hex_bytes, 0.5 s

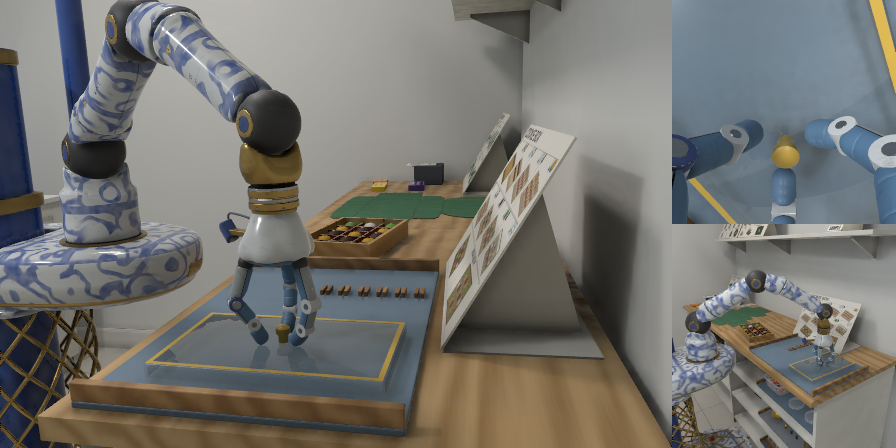R -77 264 695, 0 100 0, 95 0 32, 34, tips 0 -25 147, 22 12 147, -22 12 147. Base. Camera 307, -1 19 98, 100 4 0

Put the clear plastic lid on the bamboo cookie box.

7FB8117FA800800800E1080088E8017AA7D68018587CC800800800800
